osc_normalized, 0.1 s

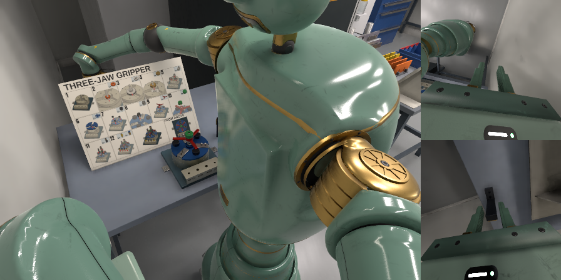R 460 -627 60, 0 1 -100, -10 100 1, 34. L 400 262 277, -1 0 -100, 96 28 -1, 28. Base. Camera 311 385 685, -23 -71 -67, -95 31 0

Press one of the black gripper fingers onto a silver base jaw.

[0.000, 0.000, 0.000, 0.000, 0.000, 0.000, 1.00, 0.000, 0.000, 0.000, 0.000, 0.000, 0.000, 0.48, 0.000, 0.000, 0.000]
